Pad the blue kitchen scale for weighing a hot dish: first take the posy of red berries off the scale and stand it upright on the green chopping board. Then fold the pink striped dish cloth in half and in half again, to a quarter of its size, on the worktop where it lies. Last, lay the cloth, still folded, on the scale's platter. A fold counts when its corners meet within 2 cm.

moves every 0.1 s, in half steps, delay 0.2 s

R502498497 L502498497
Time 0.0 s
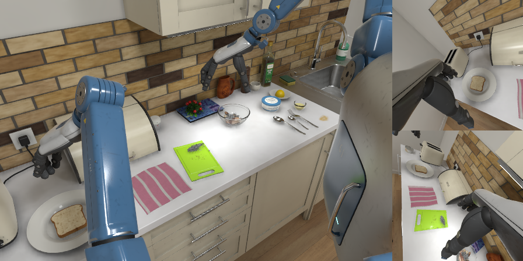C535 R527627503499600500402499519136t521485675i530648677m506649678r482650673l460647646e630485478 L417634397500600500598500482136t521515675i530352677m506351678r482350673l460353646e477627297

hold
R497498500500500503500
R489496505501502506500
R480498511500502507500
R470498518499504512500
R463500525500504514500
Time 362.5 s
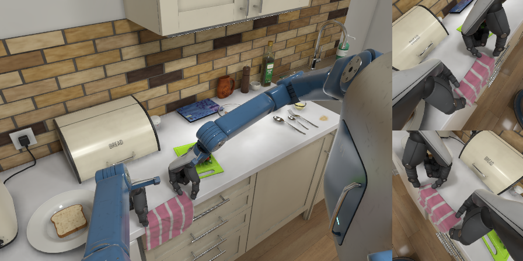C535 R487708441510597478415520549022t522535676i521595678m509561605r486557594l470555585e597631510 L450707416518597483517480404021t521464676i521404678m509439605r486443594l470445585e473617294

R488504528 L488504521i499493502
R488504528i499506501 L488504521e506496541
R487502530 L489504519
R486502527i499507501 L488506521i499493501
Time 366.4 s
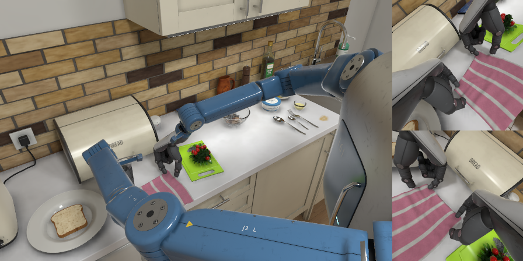C535 R470708471511597478415521549022t522535676i522596678m509561605r486557594l470555585e593625513 L434707442518597483516480403022t521464676i521403678m509438606r486443594l470445585e484616334

R495502507 L499504502
hold
R502502497
hold
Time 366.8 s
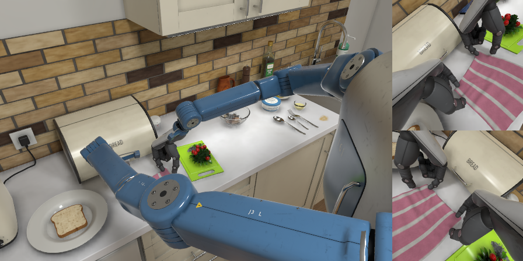C535 R467708474511597478415521549023t522535676i521597678m509561605r486557594l470555585e592625513 L432707445518597483516480403022t521464676i522404678m509438606r486443594l470445585e489614344

R504500498t500499500i499506500 L506502492t500503500i498490501
R504486498t500495500i499510500 L506488492t500506500i498485501
R503472495500500500500i499511500 L507474490t500507500i498482501
R504466488500506503500t500496500i500506500 L508470489502494501500i499486500
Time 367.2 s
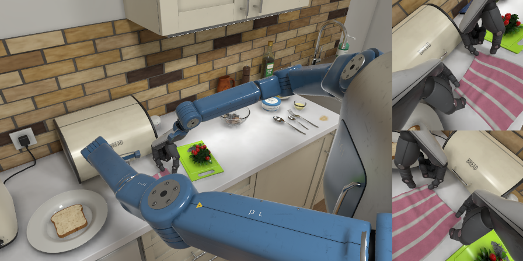C535 R468708474510597478415520549023t522535676i521598678m509561605r486557594l470555585e593625513 L432707445518597483517480403023t521465676i521403678m509438606r486443594l470445585e489614343

R509472480502512504500i501498499 L512470486504488501500i501501500
R515482472504522508500i501495499 L514478483509478501500i501508499e466500434
R517488468506528512500i500496500e503516492 L519484484514472500500i501509499e465502424
R517494465507534515500e501526488 L521492481517468500500
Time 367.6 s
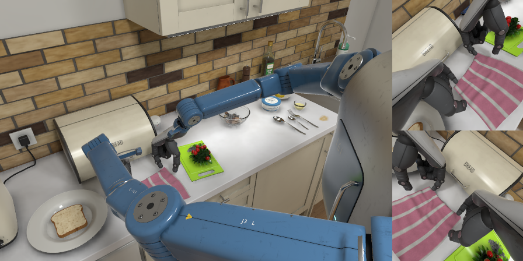C535 R468703473508597478417519553033t521530676i521607678m509561605r486557594l470555585e594623514 L433703444518597484520481404038t521471676i520386678m509438606r486443594l470445585e483614333

R517496465507534515500 L523494482517468500500i500502500
R516502463506534512500i500499500 L521498481516468499500
R516504467506532512500 L520500482516470499500
R515508469504526508500 L520506482513476499500
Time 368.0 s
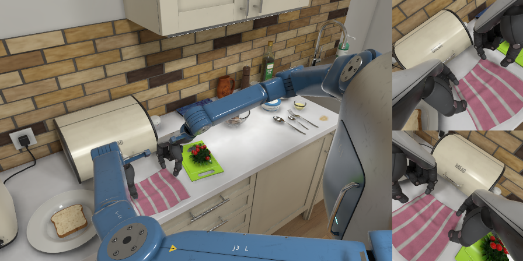C535 R470701467494598482429508570031t522530676i521604678m509561605r486557594l470555585e596627512 L436701442518598498540491409034t521472676i521394678m509439606r486443594l470445585e476614315

R514514473504516505500 L521512483507484500500
R512520476503508502500 L519518484503492500500
R512526479 L516524484
R509518487 L509518487
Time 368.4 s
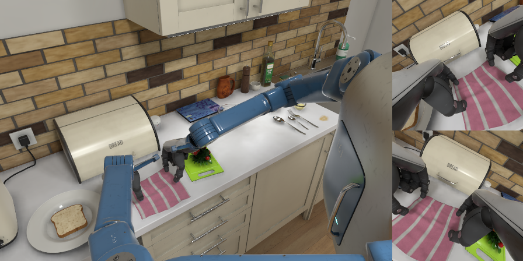C535 R473702461484598487443502582031t521530676i521603678m509561605r486557594l470555585e595635508 L439703440517598509556498417034t521472676i521394678m509439606r486443594l470445585e474615304

R505508493
hold
hold
hold
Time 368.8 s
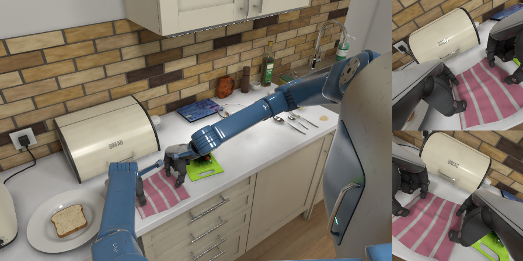C535 R474706459483598488444501583031t521530676i521603678m509561605r486557594l470555585e596638506 L441706438517598510556499418034t521472676i521394678m509439606r486443594l470445585e474618302

R500502500500502500500 L495500507503502500500
R496508502500504500500 L491502513503504500500
R496512502 L492508511503504500500e508504530
R499512502500502500500 L498512503
R503510500 L501514498
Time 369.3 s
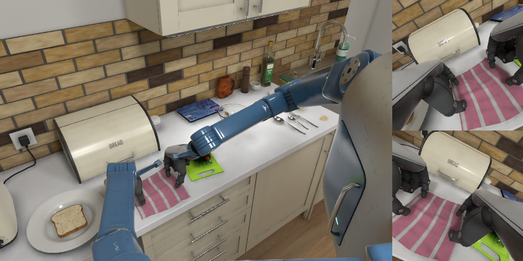C535 R473707459483598488445501583031t521530676i521603678m509561605r486557594l470555585e595639506 L440707439518598510555499417034t521472676i521394678m509439606r486443594l470445585e475618304

R502510497 L503512495500500500500
L505508496
R502508497
L502508497t501501500
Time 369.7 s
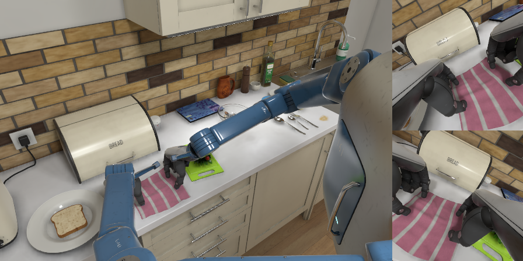C535 R473709460483598488446501584031t521530676i521603678m509561605r486557594l470555585e595639505 L439709440518598511554499416034t521472676i521394678m509439606r486443594l470445585e475619305

Li500502501
Rt500500501 Lt501500500i500501500
Rt500502500i500497500 Lt501491499i501507499m500500498r500500498l500499498
Rt500504500i500495500 Lt501482497i502516497m500500495r500500496l500500496
Rt500505500 Lt502474495i503523495r500500496l501500496
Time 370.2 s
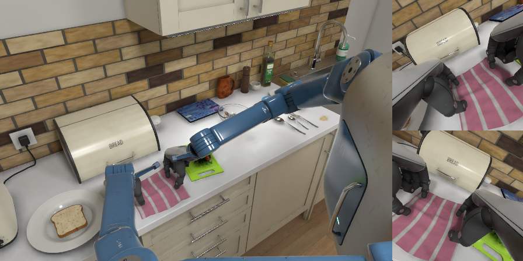C535 R473709460483598488446501584031t521530677i521603678m509561605r486557594l470555585e595639505 L439709441518598511554500416034t521472676i521395678m509439605r486443594l470445585e475619306

Ri500495500 Lt501479496i502519496m500500495r500500496l501499496
Rt500504500i500495500 Lt501486497i501513497m500500496r500500496l501499496
Rt500505500i500495500 Lt500491498i500508498m500500496r500499496
Ri500495500 Lt500492499i500507499m500500496r500499496l500499497
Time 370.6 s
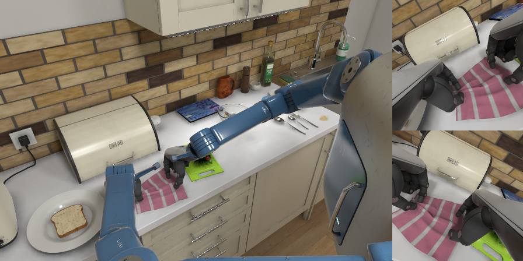C535 R473709460483598488446501584026t522532677i522599678m509561605r486557594l470555585e595639505 L440710440518598510554499416000t524446672i525419673m509439599r486443588l470444579e476619306

Rt500505500i500495500 Lt500492499i501508499m500500496r499499496l500499497
Rt499506500i500495500 Lt500490498i501510498m500500496r499499496l500499497
Rt499506500i500495500 Lt500488496i501512496m500499496r500499497l500499497
Rt499506500i500495500 Lt501487496i502513496r500498497l500499498
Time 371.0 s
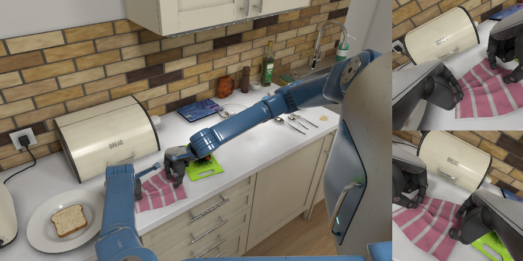C535 R473709460483598488446501584021t522536677i522594678m509561605r486557594l470555585e595639505 L440710440518598511554499416000t523443672i524422674m509439593r486442583l470442575e476619306

Rt499507499i500495500 Lt501486496i503514496m500498498l500499498
Rt499508499i500494500 Lr499498499l500499499
Rt499507499i500494500 Lt500484495i502515494m500499499
Rt499505500i500494500 Li502516494
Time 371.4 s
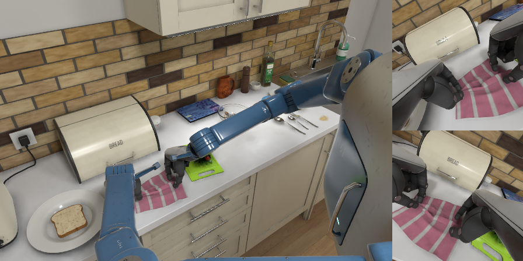C535 R473709460483598487446502584012t522540677i522587678m509561605r486557594l470555585e595639505 L440710440518598511554499416000t524443674i524422676m509437590r486440580l469441572e476619306

Rt500504500i501494500 Lr500499499
Rt500505500i501494500 Lt500483494i502517494
Rt500506500i501494500
Rt499506500i500494500 Li502518493
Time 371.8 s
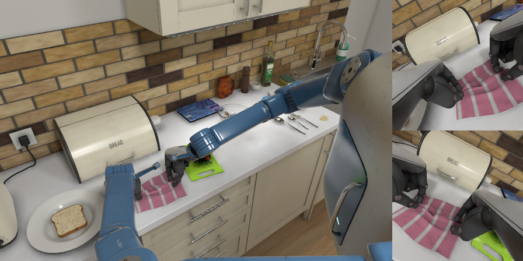C535 R473709460483598488446501584003t522546677i523580678m509561605r486557594l470555585e595639505 L440709440518598511554499416000t524442674i524422676m509436589r486439579l469441572e476619306

Rt499507499i501494499 Lt501482493i503518493
Rt499508499i501494499
Rt499508499
Rt499507499
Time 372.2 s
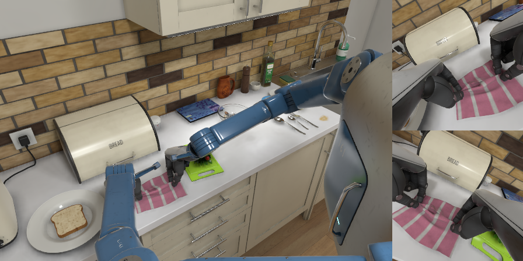C535 R473709459483598487446502584000t522550677i524573678m509561605r486557594l470555585e595639505 L440709440518598511554499416000t523442674i523422676m509436589r486439579l469441572e476619306

Rt500509497i501493498r500500499
Rt501519494i503484494m500500496r500500496l501501497
Rt502528490i505475489m500499495l501501496
Rt502529489i505473488m500500495r500500496l501501496
Rm500500495r500500496l501501496
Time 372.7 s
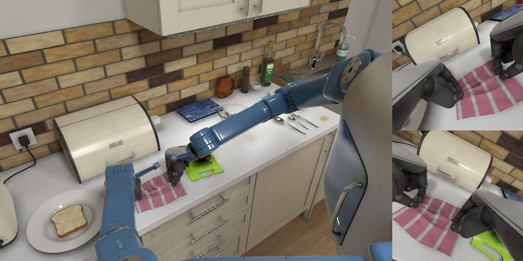C535 R473709459484598487446502584000t522551677i524572678m509561604r486557592l470556584e595639505 L440709440518598511554499416000t523442674i523422676m509436589r486439579l469441572e476619306

Rm500500495r500501496
Rm500500496r500501496l500501497
Rm500500496r500501496l500501497
Rm500500496r500501496l500501497
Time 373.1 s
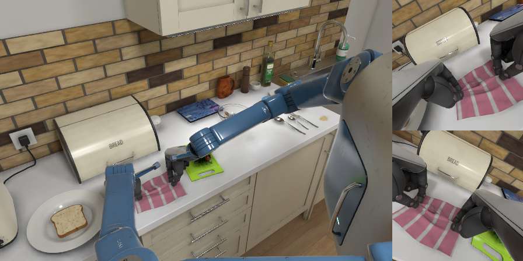C535 R473709459483598487446502584000t522552677i524571678m509561597r486558587l470557578e595639505 L440709440518598511554499416000t523443674i523422676m509436589r486439579l469441572e476619306

Rm500501496r500501496l500501497
R503500500l500501497 L502496497
R503494500m500502498r499502498 L502488497
R501486498m500502498r499502498 L502482497
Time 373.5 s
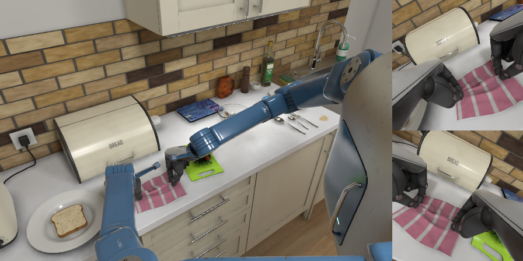C535 R473709459483598487446502584000t522552677i524571678m509562592r486559582l469559574e595639505 L440709440518598511554499416000t523443674i523422676m509436589r486439579l469441572e476619306

R501478498 L502476497t500488496i502512496
R502474497t501522493i504480492r500501499 L505474496t500495499i501505499
R504476498t500515496i502487496l500500499 L504474498
R502478497r500501499e491490506 L504478498t500494498i501506498
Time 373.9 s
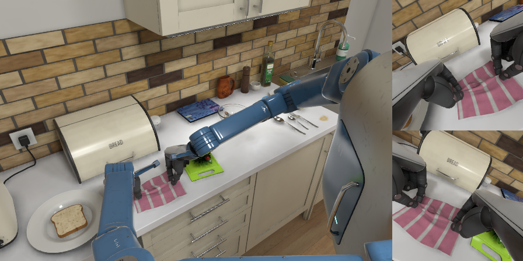C535 R473707460483598488446501584000t522552677i524571678m509564589r485560580l469559572e595639505 L439707440518598511554499416000t523443675i523422676m509436589r486439579l469441572e475618305

R501480498 L501480498
R500486497l501500500 L501486498i501507498
hold
hold
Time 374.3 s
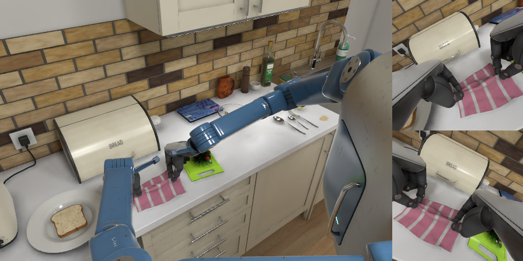C535 R473703460483598488446501584000t521553677i524573678m509564589r486561579l468559571e594637507 L440703440518598511554499416000t523443675i523422677m509436589r486439579l469441572e474616304

hold
Lt500493498
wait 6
R503480495 L503480495
R503464495498498499500 L506464492498498499500
R505450493497498498500t502515495i503484494 L506450492t500491497i501508497e488468499
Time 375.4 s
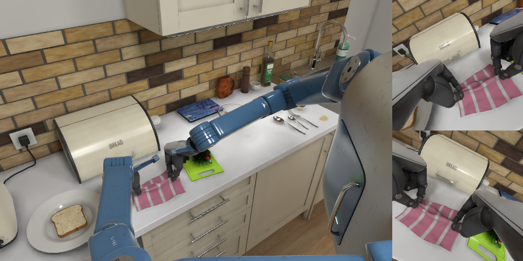C535 R473702460483598488446501584000t521553677i524573678m509564589r486561579l469560572e594637507 L440702440518598511554499416000t523443675i523422677m509436589r486439579l469441572e474616304

R505452493 L509452491497498498500t500489496i502510496e490470503
R505450493497498498500t501514496i502486495 L506452492497500498500t500486495i502513495e492472501
R505452496t501516495i502483494 L507452490497500498500t500484494i502515494
R503454495497498498500t501515495i502484494 L506454492497500498500t501482493i503517493
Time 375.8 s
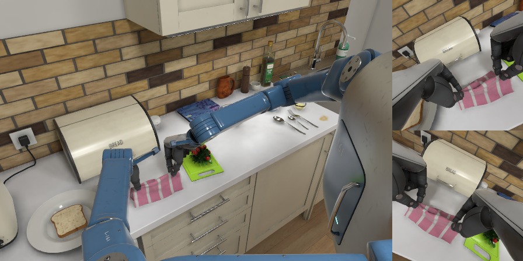C535 R474694459484598486445503583000t521553677i524573678m509564589r486561579l469560572e594634508 L440693439519598510556498417000t523443675i524422677m509436589r486439579l469441572e471611302

R505460493t502518494i503482493 L506458492497500498500t501480492i503520492
R503474495t502522493i504481493 L505474493
Rt501516495i502488496
Lt501482494i503517494
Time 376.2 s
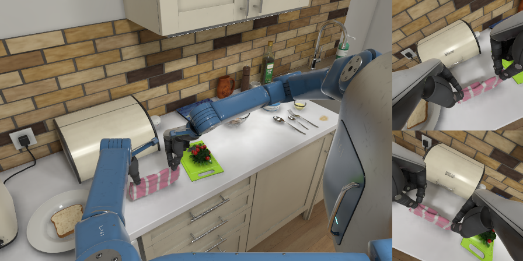C535 R474685458486598484444505583000t521551678i524570677m509564589r486561579l469560572e593631510 L441685438520598508556495417000t523443675i523423677m509436589r486439579l469441572e470606300

Lt500490497i502509497
Lt500493498i501507498
Lt500492498
hold
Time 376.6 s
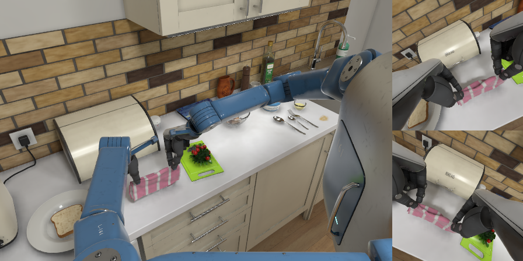C535 R474685458486598484444505583000t521551677i524571678m509564589r486561579l469560572e593630510 L441685438520598508556495417000t523443675i524422677m509436589r486439579l469441572e470605300

hold
Li502509497
Lt500491497
Li501509497
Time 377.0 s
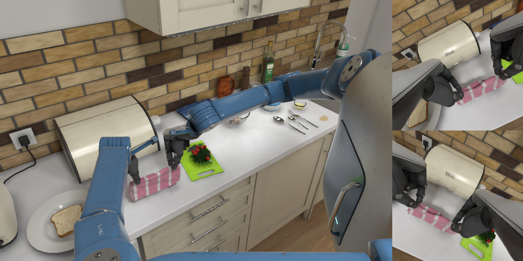C535 R474685458486598484444505583000t521551677i524571678m509564589r486561579l469560572e593630510 L441685438520598508556495417000t523443676i523422677m509436589r486439579l469441572e470605300

hold
hold
hold
hold
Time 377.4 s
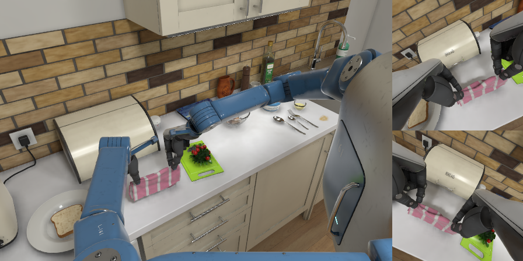C535 R474685458486598484444505583000t521551677i524571678m509564589r486561579l469560572e593630510 L441685438520598508556495417000t523443676i523422677m509436589r486439579l469441572e470605300

hold
hold
hold
hold
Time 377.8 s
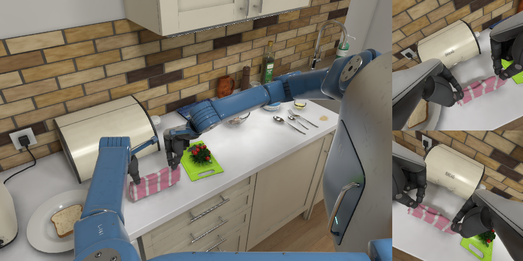C535 R474685458486598484444505583000t521551677i524571678m509564589r486561579l469560572e593630510 L441685438520598508556495417000t523443676i523422677m509436589r486439579l469441572e470605300

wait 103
R515496479497500500500 L515496479498498499500
R528496461496500499500 L528496461497498498500
R538496446497500498500t501517495i502486495 L537496443497500498500
R540494440498498496500t502520494i503483494e491514491 L543494439497502498500t500489496i502511496
R542496437495498497500t502522493i503481493 L543496439495500497500t500487495i502514495
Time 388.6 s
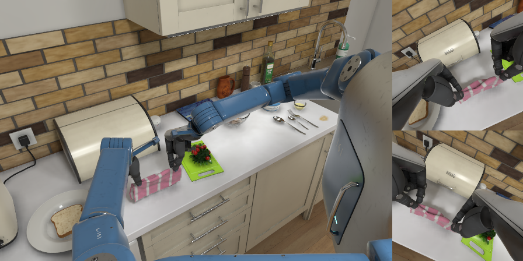C535 R477685455486597482444507583000t521551677i524571678m509564589r486561579l469560572e593631510 L443685435521598507557494418000t523443676i523422677m509436589r486439579l469441572e469605296

R541498438495500497500t502525492i504478491 L541496441493500495500t501484494i503516494e495488458
R541500441495500497500t503527491i505476490 L544498441493500495500t501482493i503518493
R540500443496498495500t503530489i505474489 L543498442493502495500t501479492i504520492
R540506443495498494500 L542508444493502495500t501478491i504522491
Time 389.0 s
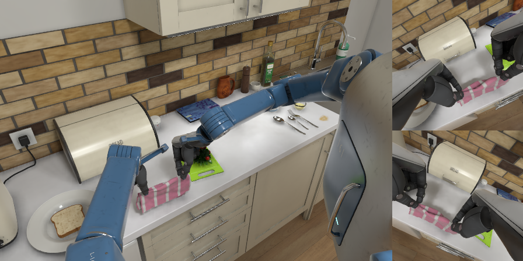C535 R485684443487597480444510582000t521552678i524570677m509564589r486561579l469560572e593634508 L452684423522598505557491418000t523442676i523422677m509436589r486439579l469441572e468604285

R535516446493500493500 L537516448492500494500
R528526456492500494500 L531526456490500493500
R521534466490500493500t503528490i504477490 L523534467489500492500
R518542478490498493500t502521493i503483493e509508494 L519542477489500492500
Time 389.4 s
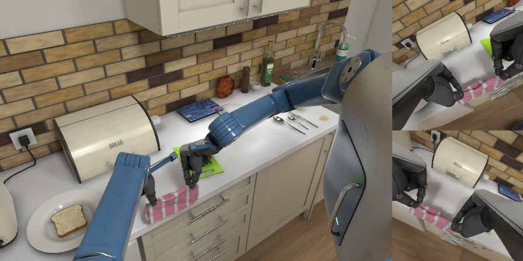C535 R493686432490597477444514582000t521552678i524570677m509564589r486561579l469560572e592639505 L460686412524597501556487418000t523442676i524422677m509436589r486439579l469441572e468603276

R514546483490498493500t501516495i502487495e510506497 L514544483490500493500t500485494i502515494
R510544490490500493500t501517495i502485494e511504498 L509544487490502493500t500492497i501508497
R505542493489500495500t502519494i503482493e512506496 L505544493490500493500
R498540503491500496500t503521493i504479492e512500501 L499540502490500493500
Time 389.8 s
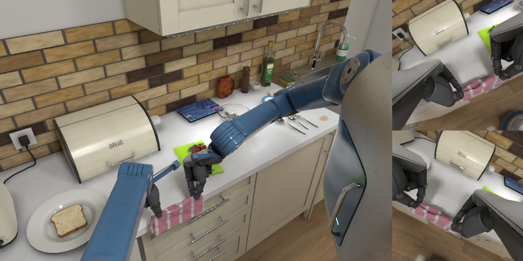C535 R496694427494595470444522580000t521553677i524572678m509564589r486561579l469560572e594642503 L463694406528596494556479420000t523442676i523422677m509436589r486439579l469441572e469606276

R494536513491500496500t503524492i504477491 L493536510491500496500t500489496i502511496
R488524521493500495500t502526490i503475489 L488524521492500497500t500490497i502510497
R483514527495500497500t501529489i501474488 L484516526t500488496i502512496
R479506529 L479508529497500500500t500485495i502515495e503502548
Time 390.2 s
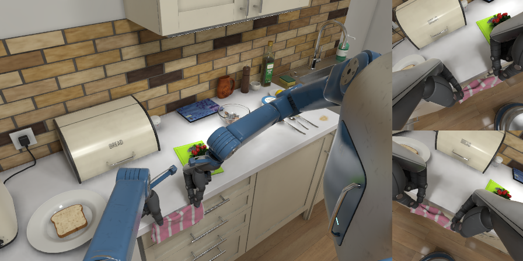C535 R496703427498593464445529578000t523552678i528571678m509564589r486561579l469560572e597642503 L463702406533594488554471421000t523443675i523422677m509436589r486439579l469441572e469609282

R479502529497500500500 L479504527497500500500t501483494i503517494e503500548
R480500528497500500500 L479500529t501480492i503519492e504500547
R481500531t503526491i504475490 L480500528500500500500t502477491i504522491
R481500531498502499500t503524491i504477490 L479500529500500500500t501477491
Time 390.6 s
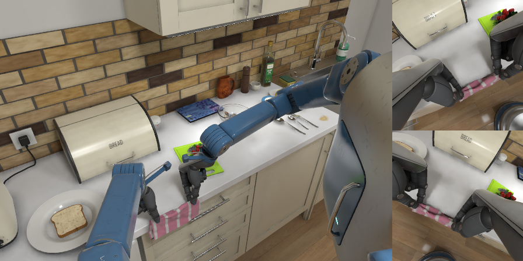C535 R492705433500592461446533577000t520553677i524572678m509564589r486561579l469560572e597640505 L459705412535593484554467422000t523443676i523423677m509436589r486439579l469441572e470610291

R479500529t502517494i502485494 L479500529
R479498529t500516495i500487495 L479498529
R479498529 L480498528
R481496531 L480498528
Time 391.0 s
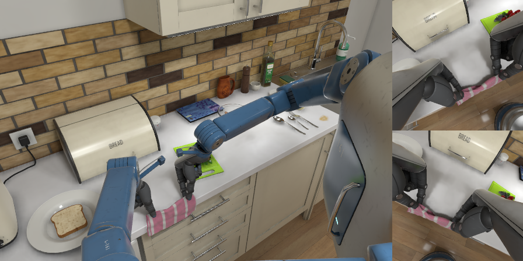C535 R488706439501591459447535577000t522553677i526572678m509564589r486561579l469560572e597638506 L455706418536592483553465423000t523443676i524423678m509436589r486439579l469441572e471611299

R480498528 L482498529
R480496528 L480498528
R479498529 L482498529
R481496531 L480498528
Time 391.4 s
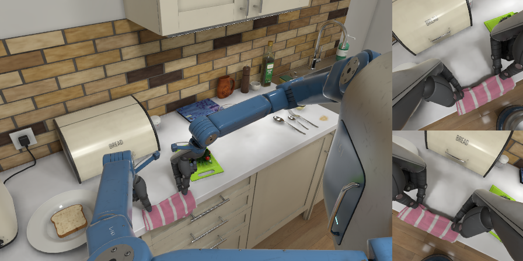C535 R483706445501591459447535577000t521553677i524572678m509564589r486561579l469560572e596636507 L450706425536592483553466423000t523443676i524423678m509436589r486439579l469441572e473611306

R481498531 L479496529
R479496529 L480496528e522520552
R479498529 L480496528e525520552
R480498528 L482498529
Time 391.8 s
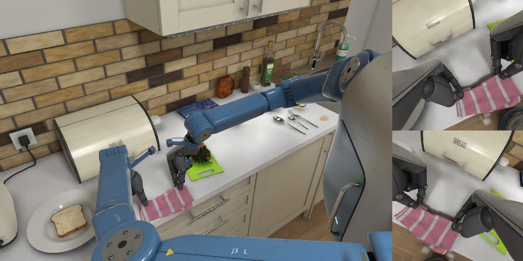C535 R479706451501591459446535577000t521553677i524572678m509564589r486561579l469560572e595635508 L446706431536592483553465423000t523443676i524423678m509436589r486439579l469441572e475612315

R482498529 L480498528
R482496529 L483498527
R484496526 L486498524
R490496515 L491496516
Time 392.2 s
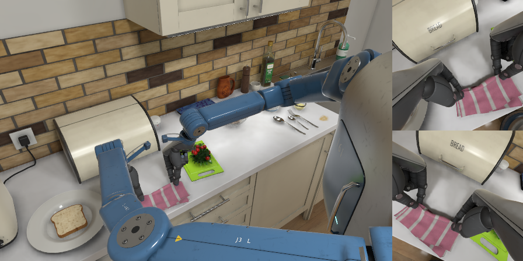C535 R475707458501591459447535577000t521553677i524572678m509564589r486561579l469560572e594634508 L442706437536592483553465423000t523443676i524423678m509436589r486439579l469441572e479614324

hold
hold
R502496497502500501500 L502496494t500484494i502515494
Lt499491497i500508497
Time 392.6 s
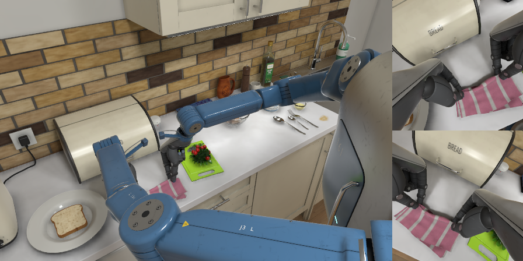C535 R472707462501591459446535577000t521553677i524572678m509564589r486561579l469560572e593634508 L439706441536592483553465423000t523443676i524423678m509436589r486439579l469441572e482614330

hold
hold
hold
hold
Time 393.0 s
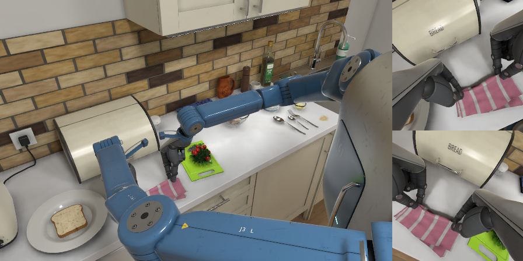C535 R472706461501592460446534577000t521553677i524572678m509564589r486561579l469560572e593634508 L439706441535592484553466422000t523443676i523422678m509436589r486439579l469441572e482614330

hold
hold
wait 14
R499480502507500505500 L500480500507500505500
R497462505513500509500 L497462505513500509500
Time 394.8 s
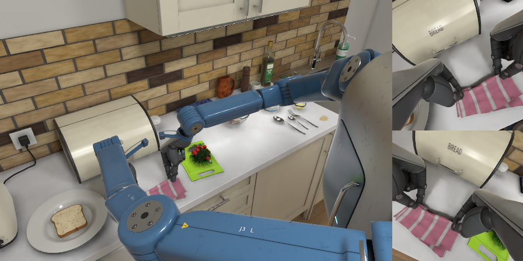C535 R472706462501592460446534577000t521553677i524572678m509564589r486561579l469560572e593634508 L439706441535592484553466423000t523443676i523422678m509436589r486439579l469441572e482614330

R493446507521500512500e494484508 L493446507520498514500
R491444509522500513500t502516495i502485494 L494444508522498513500
R488444511526500516500t502519494i503482493 L490444510525500513500t500488496i502511496
R488448514526500516500t502516495i503485494 L488446514527500514500t500485495i502514495e484496460
